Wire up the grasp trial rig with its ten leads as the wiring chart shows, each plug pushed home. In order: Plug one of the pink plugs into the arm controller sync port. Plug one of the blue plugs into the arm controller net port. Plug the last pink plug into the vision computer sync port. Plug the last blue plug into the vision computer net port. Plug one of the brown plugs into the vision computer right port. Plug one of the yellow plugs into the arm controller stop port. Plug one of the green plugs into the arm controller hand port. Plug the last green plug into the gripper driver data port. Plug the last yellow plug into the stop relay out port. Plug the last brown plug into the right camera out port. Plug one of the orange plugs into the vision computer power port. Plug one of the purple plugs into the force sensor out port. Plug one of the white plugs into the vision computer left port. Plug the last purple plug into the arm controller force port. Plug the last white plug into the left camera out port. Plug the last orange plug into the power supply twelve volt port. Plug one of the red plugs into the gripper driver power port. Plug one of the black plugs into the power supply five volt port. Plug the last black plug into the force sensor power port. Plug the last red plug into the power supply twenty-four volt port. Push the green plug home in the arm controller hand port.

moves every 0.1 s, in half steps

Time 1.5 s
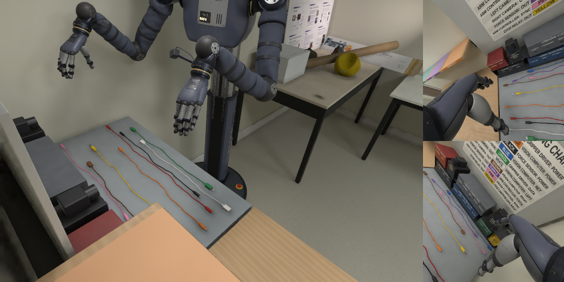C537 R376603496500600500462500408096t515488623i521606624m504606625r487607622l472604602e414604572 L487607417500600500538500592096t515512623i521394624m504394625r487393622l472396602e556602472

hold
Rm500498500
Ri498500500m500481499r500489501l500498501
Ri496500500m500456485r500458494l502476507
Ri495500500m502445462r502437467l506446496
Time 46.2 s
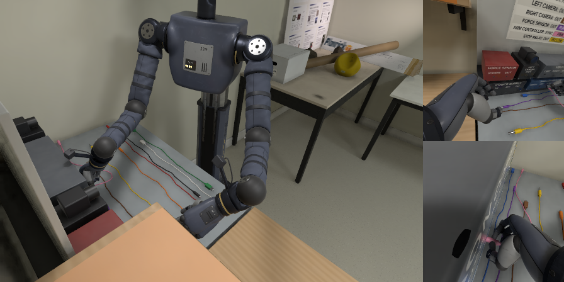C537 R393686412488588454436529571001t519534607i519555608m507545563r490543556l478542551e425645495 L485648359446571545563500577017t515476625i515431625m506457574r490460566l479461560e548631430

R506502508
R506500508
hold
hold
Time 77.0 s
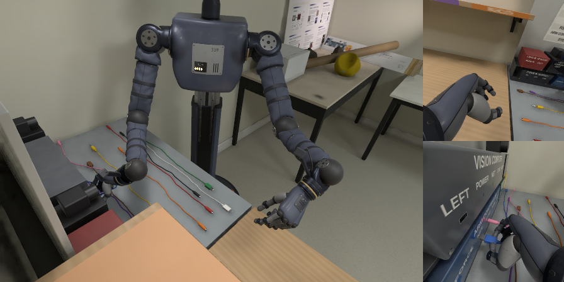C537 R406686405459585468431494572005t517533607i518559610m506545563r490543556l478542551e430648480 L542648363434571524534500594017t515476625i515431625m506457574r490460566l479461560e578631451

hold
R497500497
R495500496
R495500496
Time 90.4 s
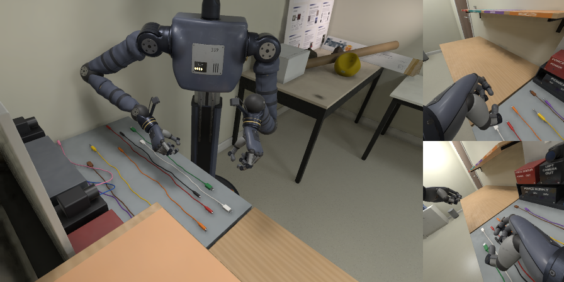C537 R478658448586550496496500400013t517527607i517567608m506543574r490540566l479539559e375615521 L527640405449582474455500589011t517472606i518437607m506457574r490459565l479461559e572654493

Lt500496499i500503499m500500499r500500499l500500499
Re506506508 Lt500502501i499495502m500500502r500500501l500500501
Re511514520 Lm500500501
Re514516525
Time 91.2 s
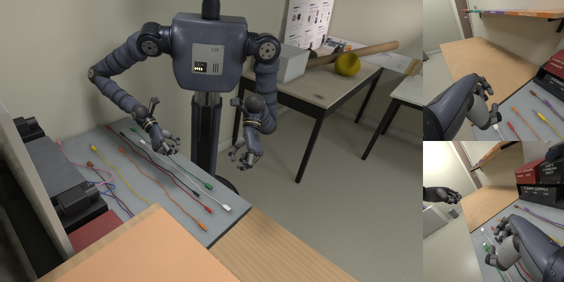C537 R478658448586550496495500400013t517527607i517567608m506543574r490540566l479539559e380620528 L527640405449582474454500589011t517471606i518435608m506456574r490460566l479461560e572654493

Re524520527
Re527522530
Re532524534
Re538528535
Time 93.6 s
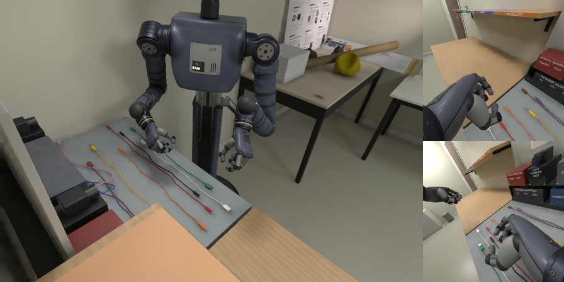C537 R471658451586550488487500401013t517527607i517567608m506543574r490540566l479539559e440644559 L516640403447582478462500593011t517471606i518435608m506456574r490460566l479461560e569653487

B500500453
R498500501 B500500447
R498500501 L498500501500502500500 B500500441
R499500502500502500500 B500500436
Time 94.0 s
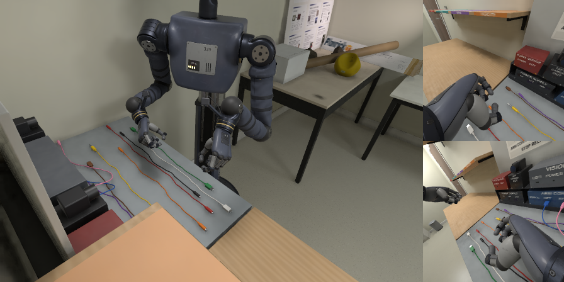C537 R459658457583550475471500404013t517527607i517567608m506543574r490540566l479539559e446644569 L496640403444582487478500598011t517471606i518435608m506456574r490460566l479461560e562653477

R500500500 B500500432
B500500429
B500500425
B500500422
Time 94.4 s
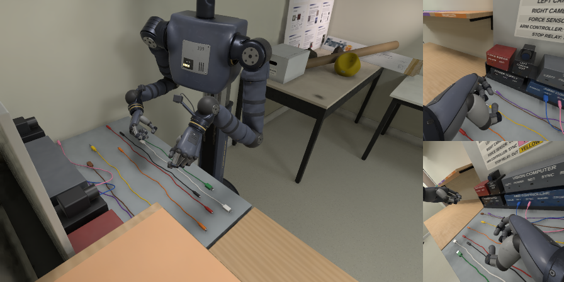C537 R445658468575550457450500413013t517527607i517567608m506543574r490540566l479539559e457644580 L469640407443582500500500600011t517471606i518435608m506456574r490460566l479461560e550653465

B500500420
B500500418
B500500417
B500500416
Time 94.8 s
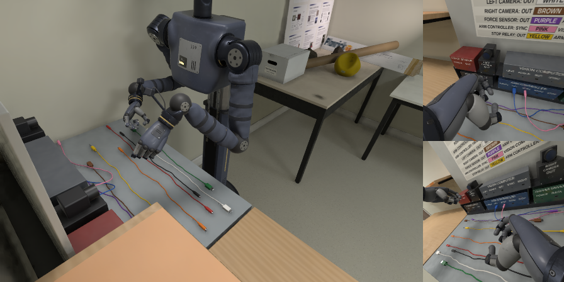C537 R432658484562550440431500428013t517527607i517567608m506543574r490540566l479539559e471644590 L441640419444582514524500597011t517471606i518435608m506456574r490460566l479461560e533653456

B500500416
B500500417
B500500419
B500500421
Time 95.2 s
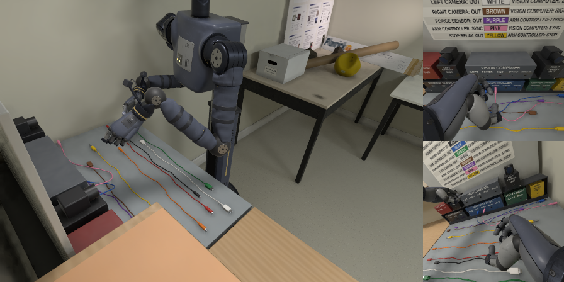C537 R424658503545550426415500448013t517527607i517567608m506543574r490540566l479539559e488644596 L416640438450582528548500588011t517471606i518435608m506456574r490460566l479461560e514653450

B500500423
B500500426
B500500430
B500500435
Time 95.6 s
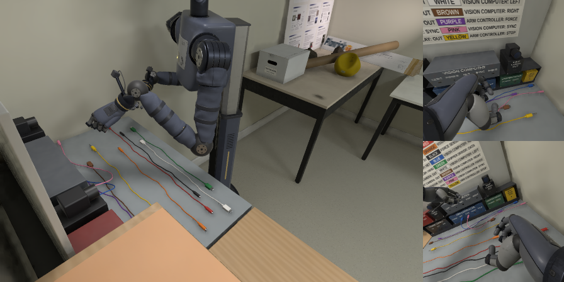C537 R420658522527550418405500468013t517527607i517567608m506543574r490540566l479539559e504644597 L398640460457582538566500575011t517471606i518435608m506456574r490460566l479461560e497653450

B500500439
B500500444
B500500450
B500500457
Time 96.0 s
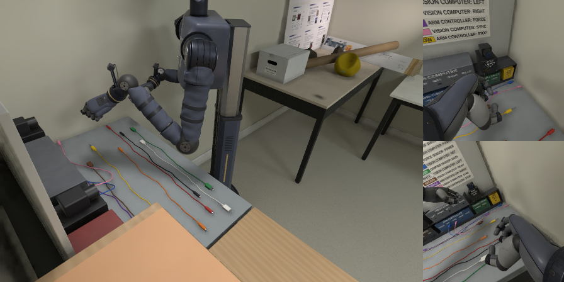C537 R421658536513550414401500485013t517527607i517567608m506543574r490540566l479539559e516644596 L388640479464582545578500562011t517471606i518435608m506456574r490460566l479461560e483653452

L501500498 B500500463
B500500469
R501500498 B500500476
B500500483
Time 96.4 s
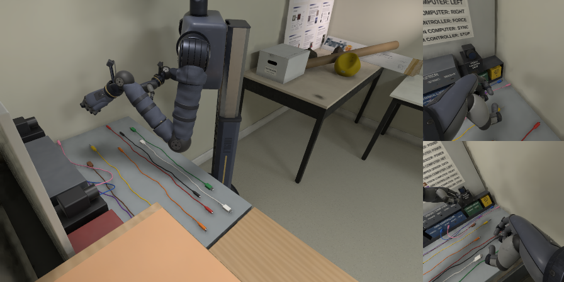C537 R422658544504550414400500495013t517527607i517567608m506543574r490540566l479539559e523644594 L384640491469582548584500554011t517471606i518435608m506456574r490460566l479461560e476653454

R501500498500498500500 L501500498500498500500 B500500490
hold
hold
L489506501e491496487 B500500500
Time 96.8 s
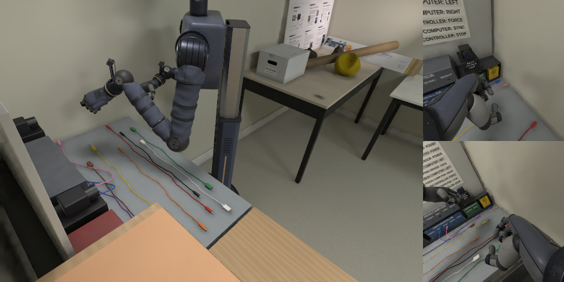C537 R422658545503550414400500496013t517527607i517567608m506543574r490540566l479539559e524644594 L383640493469582549585500553011t517471606i518435608m506456574r490460566l479461560e475654455

L479514502498498499500e484494481
L466526501e480492482
L454534502498496499500
L441542504499496498500
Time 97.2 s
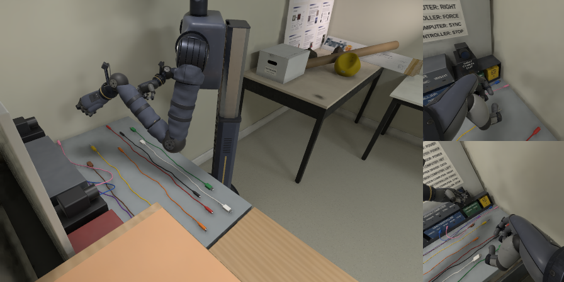C537 R422658545503550414400500496013t517527607i517567608m506543574r490540566l479539559e524644594 L376646493469583547584500555011t517471606i518435608m506456574r490460566l479461560e471652452

L433548509499496498500e464494511
L429552510496494499500e455486492
L428554507496494499500
L426554505496494499500e454486508
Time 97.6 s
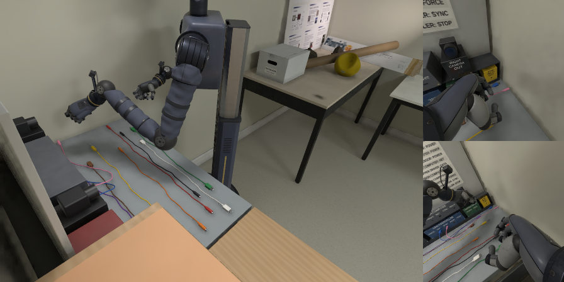C537 R422658545503550414400500496013t517527607i517567608m506543574r490540566l479539559e524644594 L361657494469584544582500558011t517471606i518435608m506456574r490460566l479461560e462650453

L425552509498494499500e446478500
L425552509498494499500e444476501
L428556507496494499500e441472503
L431556508496494499500e439468502
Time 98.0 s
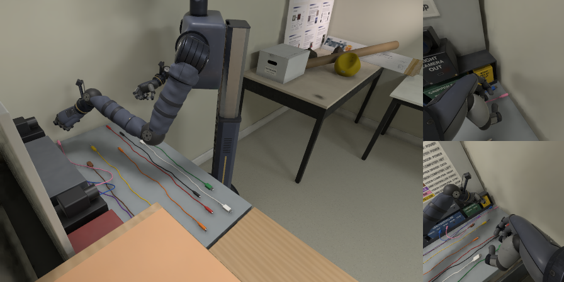C537 R422658545503550414400500496013t517527607i517567608m506543574r490540566l479539559e524644594 L345669496469586541579500561011t517471606i518435608m506456574r490460566l479461560e450645454

L434556505e442468509
L440562508498496499500
L445564510
L458560509
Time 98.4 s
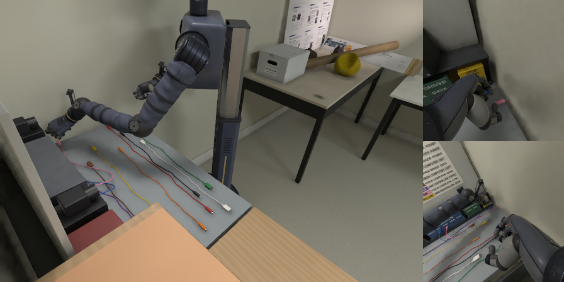C537 R422658545503550414400500496013t517527607i517567608m506543574r490540566l479539559e524644594 L331683498468587539578500563011t517471606i518435608m506456574r490460566l479461560e439639459

L469552506
L479540502
L485528502
L493516502
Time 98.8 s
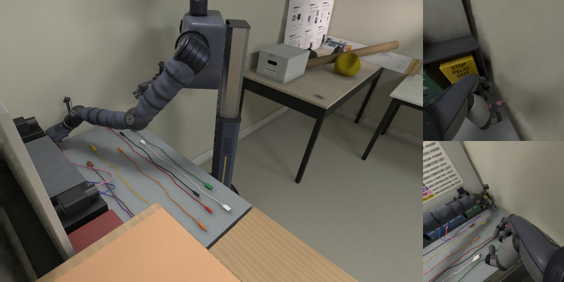C537 R422658545503550414400500496013t517527607i517567608m506543574r490540566l479539559e524644594 L326692498468587539578500563011t517471606i518435608m506456574r490460566l479461560e434636465

L498504501
hold
hold
hold
L500502500
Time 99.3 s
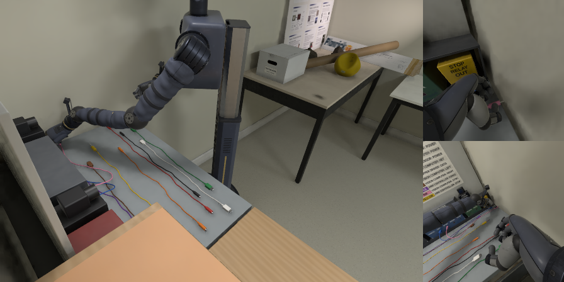C537 R422658545503550414400500496013t517527607i517567608m506543574r490540566l479539559e524644594 L325692498468587538577501563011t517471606i518435608m506456574r490460566l479461560e434636466

L500506500
L500510500501500498500
L500512500
L498510499
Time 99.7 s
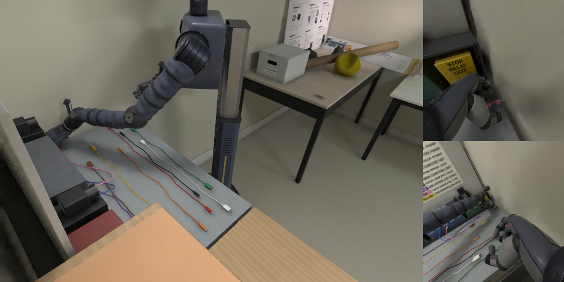C537 R422658545503550414400500496013t517527607i517567608m506543574r490540566l479539559e524644594 L325694499469587539577500563011t517471606i518435608m506456574r490460566l479461560e433636467

L499510498
L499510498500498500500
L500512500
L499510502
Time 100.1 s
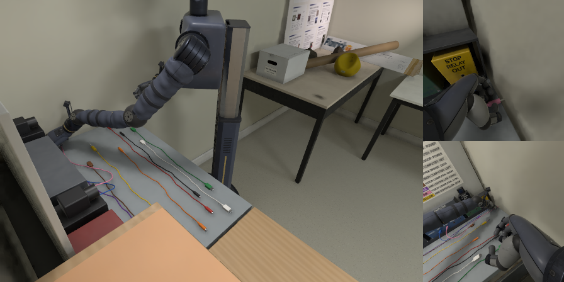C537 R422658545503550414400500496013t517527607i517567608m506543574r490540566l479539559e524644594 L325697498468587539577500564011t517471606i518435608m506456574r490460566l479461560e433635468

L499508502
L500506500
L500504500
L500504500
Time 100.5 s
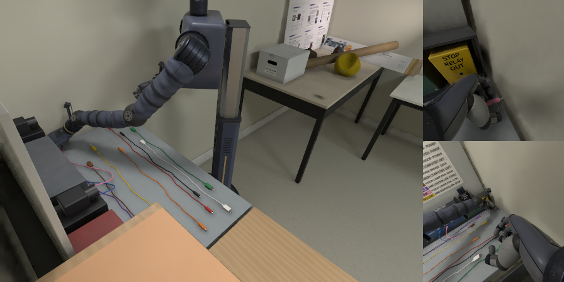C537 R422658545503550414400500496013t517527607i517567608m506543574r490540566l479539559e524644594 L325698498468587538577500564011t517471606i518435608m506456574r490460566l479461560e432635469

L500504500
L501504498
L501504498
hold
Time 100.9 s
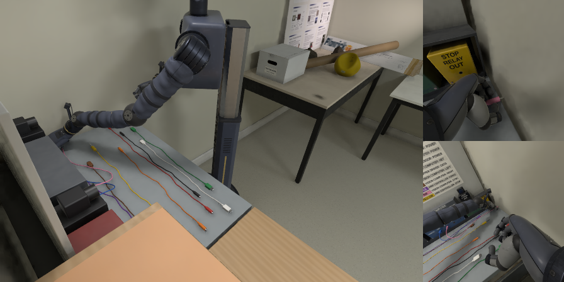C537 R422658545503550414400500496013t517527607i517567608m506543574r490540566l479539559e524644594 L325699498468587538577500564011t517471606i518435608m506456574r490460566l479461560e432635469

L500502500
L500504500
hold
L500500500
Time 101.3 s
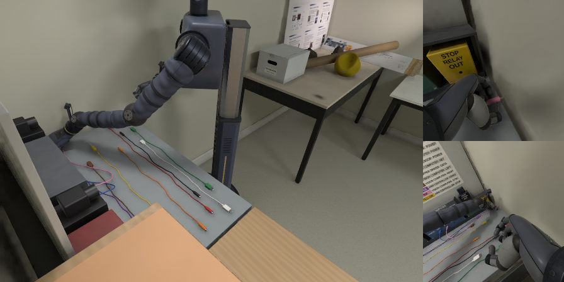C537 R422658545503550414400500496013t517527607i517567608m506543574r490540566l479539559e524644594 L325699498468587539577500564011t518471606i518435607m506456574r490460566l479461560e432635469

hold
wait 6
L500502500t500497500i500503500
Lt500495500i500505500
L502504501
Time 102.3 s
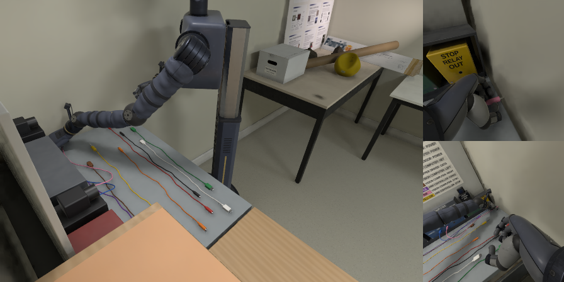C537 R422658545503550414400500496013t517527607i517567608m506543574r490540566l479539559e524644594 L325699498468587538577500564008t518469606i518437608m506456574r490460566l479461560e432635469

Li501505500
Li501505500
Lt500498500
Lt499500500
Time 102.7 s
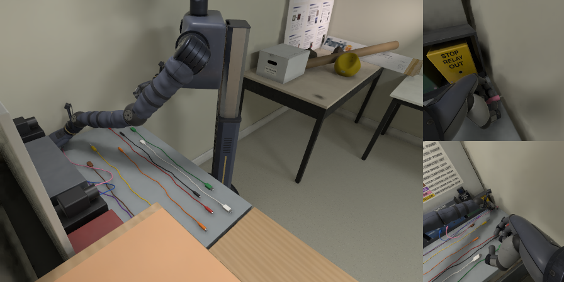C537 R422658545503550414400500496013t517527607i517567608m506543574r490540566l479539559e524644594 L325700498468587538577500564002t518466606i519442608m506456574r490460566l479461560e432635469

Lt500499499i500502499l500500499
Lt500497498i500504498m500500497r500500497l500500497
Lt500496498i500505498l501500497
L500502500m500500497r500500497
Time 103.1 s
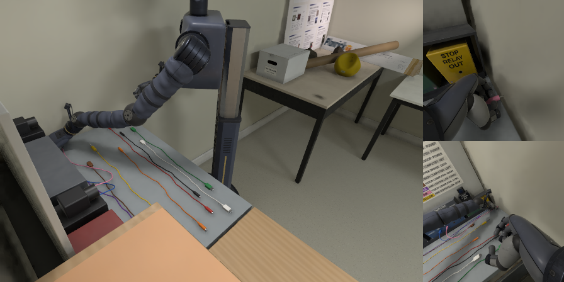C537 R422658545503550414400500496013t517527607i517567608m506543574r490540566l479539559e524644594 L325700498468587538577500564001t518466605i519444607m506456571r490460563l479461557e432635470

L500500500t500496498i501505498m500500497r500500497l501499498
L500492500t500495498i501505498m500500497l501500498
L502482499t500496498m500500497r500500497l500500498
L505470497t500498500i500503499m500500497r500500497l500500498
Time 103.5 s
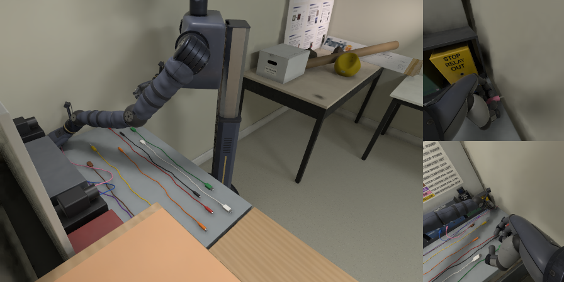C537 R422658545503550414400500496013t517527607i517567608m506543574r490540566l479539559e524644594 L325697498468587538577500564000t518465606i519444608m506456568r490460560l479461555e433635468

L509462496500498500500t500499500i500502499m500500497r500499498
L519452493500492500500l500499499
L528448489500486500500t500498499r499498500
L537448487500480500500
